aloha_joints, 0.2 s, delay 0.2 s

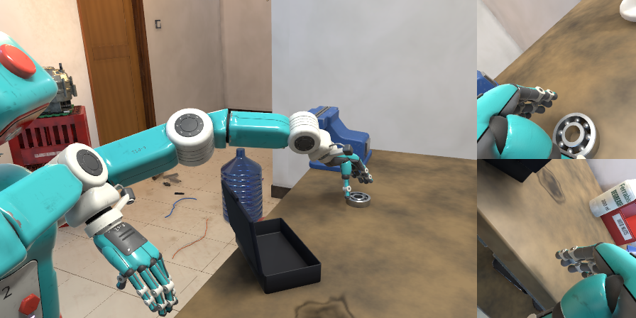R joints 119 8 -82 117 -103 102 -74, 296 51 44, 0 0 -100, 100 0 0, 63, tips 10 -8 81, 14 69 82, 3 70 83, -8 70 80, -19 69 68. L joints -50 129 30 38 105 -42 64, 464 482 36, 40 -4 -92, -34 -94 -10, 63, tips 10 8 81, 14 -69 82, 3 -70 83, -8 -70 80, -19 -69 68. Torso joints 225. Camera 584 -243 347, -44 84 -33, 89 45 -4
[-0.867, 2.250, 0.518, 0.670, 1.841, -0.724, 1.113, 1.00, 0.010, 0.008, 0.081, 0.014, -0.069, 0.082, 0.003, -0.070, 0.083, -0.008, -0.070, 0.080, -0.019, -0.069, 0.068, 2.070, 0.148, -1.430, 2.050, -1.798, 1.788, -1.285, 1.00, 0.010, -0.008, 0.081, 0.014, 0.069, 0.082, 0.003, 0.070, 0.083, -0.008, 0.070, 0.080, -0.019, 0.069, 0.068, 0.225]

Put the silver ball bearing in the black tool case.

[-0.969, 2.259, 0.554, 0.607, 1.880, -0.679, 1.087, 1.00, 0.010, 0.008, 0.081, 0.014, -0.069, 0.082, 0.003, -0.070, 0.083, -0.008, -0.070, 0.080, -0.019, -0.069, 0.068, 2.070, 0.148, -1.430, 2.051, -1.798, 1.789, -1.285, 1.00, 0.010, -0.008, 0.081, 0.014, 0.069, 0.082, 0.003, 0.070, 0.083, -0.008, 0.070, 0.080, -0.019, 0.069, 0.068, 0.225]
